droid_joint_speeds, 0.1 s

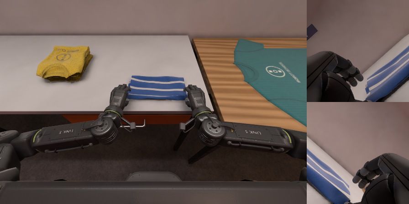R joints 45 60 -84 141 -33 -74 92, 457 -145 853, 71 8 -70, 70 8 71, 32, tips 13 17 104, 18 62 105, 4 62 105, -11 62 102, -24 63 92. L joints 39 53 -78 140 -32 -75 85, 459 113 853, 70 -9 -71, -70 10 -71, 33, tips 13 -17 105, 18 -62 106, 3 -62 105, -10 -62 102, -23 -64 92. Torso joints 610. Base. Head 0 54. Camera 125 0 1270, 58 0 -81, 0 -100 0

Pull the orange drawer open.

[0.00, 0.04, 0.00, 0.02, 0.00, 0.02, 0.01, 0.60, 0.000, 0.000, 0.000, 0.000, 0.000, 0.000, 0.000, 0.000, 0.000, 0.000, 0.000, 0.000, 0.000, 0.000, 0.000, -0.03, 0.01, 0.10, 0.04, 0.15, 0.01, -0.08, 0.59, 0.000, 0.000, 0.000, 0.000, 0.000, 0.000, 0.000, 0.000, 0.000, 0.000, 0.000, 0.000, 0.000, 0.000, 0.000, 0.001, 0.000, 0.000, 0.00, 0.00, 0.00]
